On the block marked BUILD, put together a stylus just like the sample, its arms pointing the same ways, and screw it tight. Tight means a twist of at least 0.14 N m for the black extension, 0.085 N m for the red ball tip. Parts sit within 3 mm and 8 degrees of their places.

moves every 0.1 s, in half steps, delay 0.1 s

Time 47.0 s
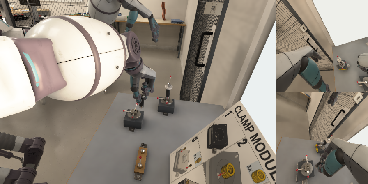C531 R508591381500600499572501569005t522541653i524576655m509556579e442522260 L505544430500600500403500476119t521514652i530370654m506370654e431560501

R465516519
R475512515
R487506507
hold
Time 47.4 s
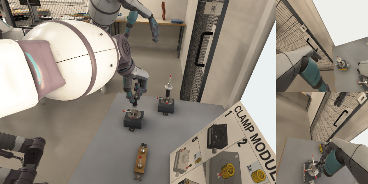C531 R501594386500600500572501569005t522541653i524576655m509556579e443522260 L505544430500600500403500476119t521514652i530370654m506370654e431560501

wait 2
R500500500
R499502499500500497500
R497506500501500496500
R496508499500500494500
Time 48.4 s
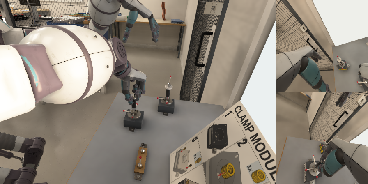C531 R500596385503600500572498570004t522541653i524576655m509556579e442523260 L505544430500600500403500476119t521514652i530370654m506370654e431560501

R501504499
R500504500
R499504499
hold
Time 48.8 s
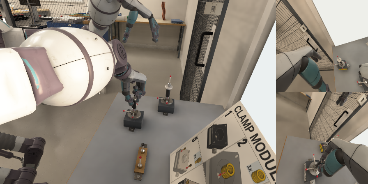C531 R500598385503600500572498570004t522541653i524576655m509556579e442523259 L505544430500600500403500476119t521514652i530370654m506370654e431560501

R500504500
R500504500
hold
R500500500
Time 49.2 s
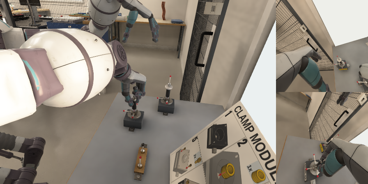C531 R500599385503600500572498569004t522541653i524576655m509556579e442524259 L505544430500600500403500476119t521514652i530370654m506370654e431560501

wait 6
R497500500
R497502500
R499504501
R499506501
hold
hold
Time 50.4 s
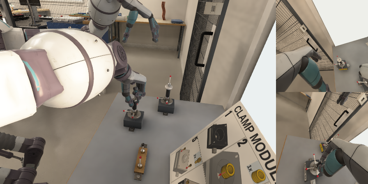C531 R500599385504600500572498569004t522541652i524576655m509556579e442524259 L505544430500600500403500476119t521514652i530370654m506370654e431560501

hold
R500504500
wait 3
R500504500
R500502500
Rt503510498i501489497
hold
R500504500
hold
R501506499
R499504499
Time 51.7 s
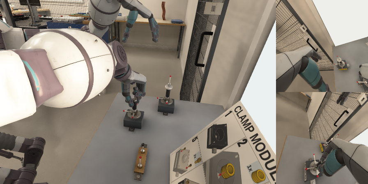C531 R500599385504600500572498570004t522541653i524576655m509556579e442524259 L505544430500600500403500476119t521514652i530370654m506370654e431560501

R497502500
hold
R499500501
R501500501
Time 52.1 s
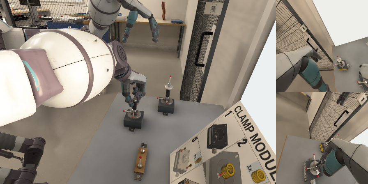C531 R500599385503600500572498570004t522542653i524576655m509556579e442523259 L505544430500600500403500476119t521514652i530370654m506370654e431560501

hold
R500502500
R500504500t502508498i501491497
Rt502504499i501495499
R499506501t502505498i501493498
R500504503t502507498i501492498
R501502501t502508498i501491497
Rt502510498i501490497
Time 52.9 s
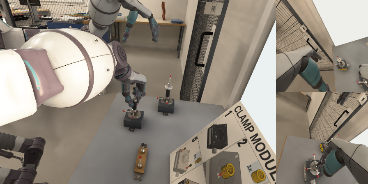C531 R500599385503600500572498569005t522541653i524576655m509556579e442523260 L505544430500600500403500476119t521514652i530370654m506370654e431560501

R500502500
Rt502511497
R500504500
R500506500
hold
R503502500
hold
R501502499
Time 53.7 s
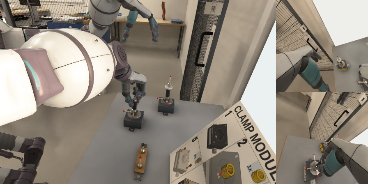C531 R500599385503600500572498570004t522541653i524576654m509556579e442523260 L505544430500600500403500476119t521514652i530370654m506370654e431560501

R501504499
hold
R500506500
R501504499
R501502496
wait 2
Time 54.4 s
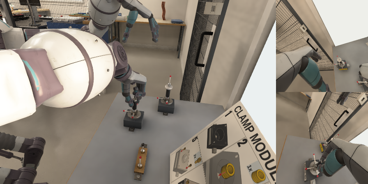C531 R500599385503600500572498570004t523541653i524576654m509556579e442523259 L505544430500600500403500476119t521514652i530370654m506370654e431560501

R501504499
R501506499
hold
R500504497t500510498i501489497
R499502496
R500502497
R501504499
R500506500
hold
R500506497
R499504496
R497502497
R497502500
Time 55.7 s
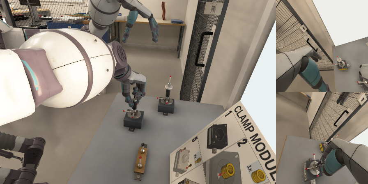C531 R500599385504600500572498570004t522542653i523577655m509556579e442523259 L505544430500600500403500476119t521514652i530370654m506370654e431560501

R497500500
R499500499
R500502497
hold
R500504500
R500506500
R499506499
R496504499
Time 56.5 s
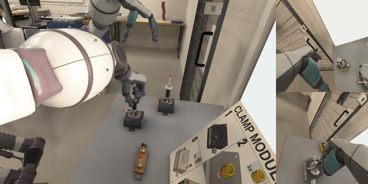C531 R500599385504600500572498569004t522542653i523577655m509556579e442523259 L505544430500600500403500476119t521514652i530370654m506370654e431560501

R497502503
R501500501
R501502499
R501504499
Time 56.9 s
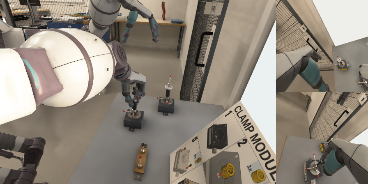C531 R500599385503600500572498569004t522542653i524576655m509556579e442523260 L505544430500600500403500476119t521514652i530370654m506370654e431560501

Rt500505498i501491497
R500506500t500506498i502490497
Rt500508498i502489497
R501502501t501510497i502489497
hold
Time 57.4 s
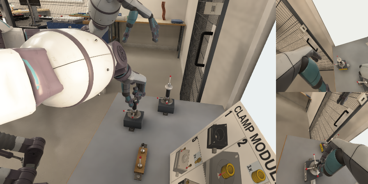C531 R500599385504600500572498569004t522541653i524576655m509556579e442523260 L505544430500600500403500476119t521514652i530370654m506370654e431560501

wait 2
R500504500
R500506500
R501504501
R503502503
R503502500
hold
R500504500
hold
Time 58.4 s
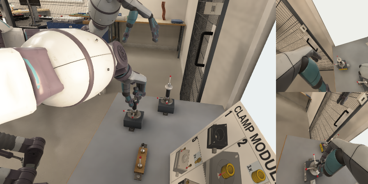C531 R500599385503600500572498569005t522541653i524575654m509556579e442523260 L505544430500600500403500476119t521514652i530370654m506370654e431560501

R501506501
R503504500
R501502499
hold
hold
R501504499
hold
hold
R503502497
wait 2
R501504499
hold
R501506499
hold
R501502496
hold
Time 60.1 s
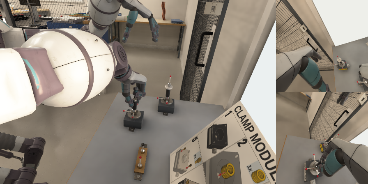C531 R500599385504600500572498570004t522541653i524575655m509556579e442523260 L505544430500600500403500476119t521514652i530370654m506370654e431560501

R500504497
hold
R500506500
hold
R499504496
R500502497
hold
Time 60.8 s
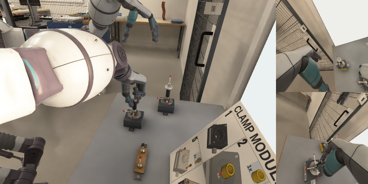C531 R500599385504600500572497570004t522541653i524576655m509556579e442523260 L505544430500600500403500476119t521514652i530370654m506370654e431560501

R501504499
R501506499
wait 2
R497504497
R499502499
R501504499
hold
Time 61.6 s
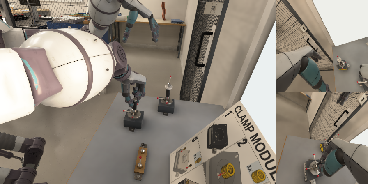C531 R500599385504600500572497570004t522542653i524576655m509556579e442523259 L505544430500600500403500476119t521514652i530370654m506370654e431560501

hold
R500506500
R500504500
R499502499
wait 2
R500504500
hold
R500506500
R500504500
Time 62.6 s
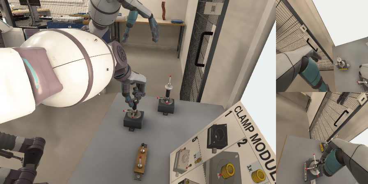C531 R500599385504600500572498569004t522542653i524576655m509556579e442523260 L505544430500600500403500476119t521514652i530370654m506370654e431560501

R499502501
hold
R500504500
hold
R500506500
hold
R501502501
R501500499
R501502499
R500504500
hold
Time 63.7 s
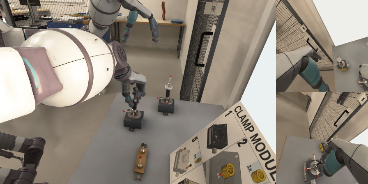C531 R500599385503600500572498570004t522541653i524576655m509556579e442522260 L505544430500600500403500476119t521514652i530370654m506370654e431560501

R500506500
hold
R501504499
R500502500
hold
R500504500
hold
R500506500
R500504500
R501502499
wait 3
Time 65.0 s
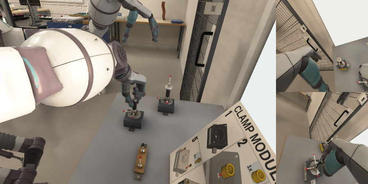C531 R500599385504600500572498570004t522541653i524576655m509556579e442522260 L505544430500600500403500476119t521514652i530370654m506370654e431560501

R500504500
R500506500
R501504499
R501502499
R500502500
hold
R499504499
R500506500
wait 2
R500502497
hold
R500504500
